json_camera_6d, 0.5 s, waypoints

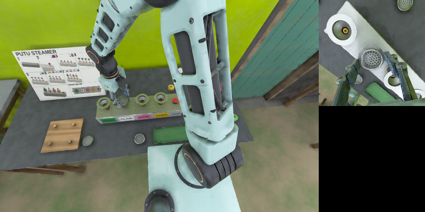R -190 -38 670, 0 50 87, 40 -79 46, 67. Base. Head -4 60. Camera 1530, 0 -50 -87
{"arm": {"position": [-0.190, -0.038, 0.670], "rotation": [-0.916, -0.347, 0.200, 0.401, -0.793, 0.458], "gripper": 0.067}, "base": [0.000, 0.000, 0.000], "head": [-0.078, 1.050]}

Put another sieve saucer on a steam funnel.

{"arm": {"position": [-0.216, -0.130, 0.685], "rotation": [-0.916, -0.350, 0.197, 0.402, -0.794, 0.456], "gripper": 0.071}, "base": [0.000, 0.000, 0.000], "head": [-0.078, 1.050]}
